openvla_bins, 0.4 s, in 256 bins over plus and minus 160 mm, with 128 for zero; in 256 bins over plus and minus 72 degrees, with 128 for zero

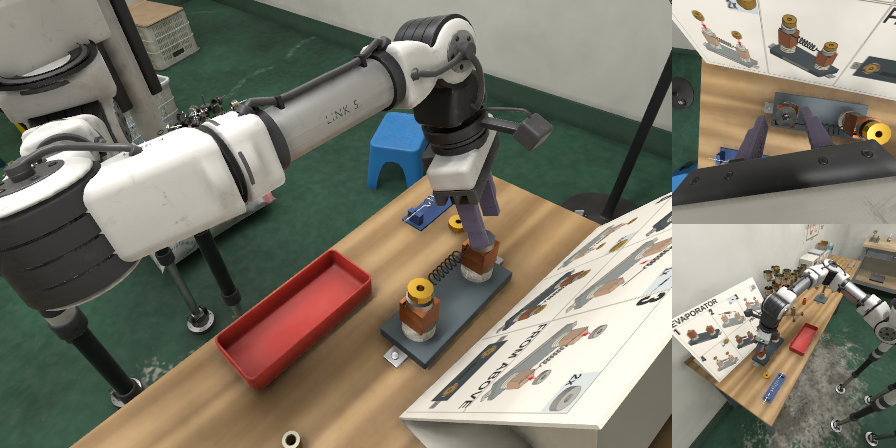R 185 -2 570, 40 74 54, -44 67 -60, 48. Camera 527, -10 -71 -70

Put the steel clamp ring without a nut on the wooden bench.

129 137 137 128 128 128 111
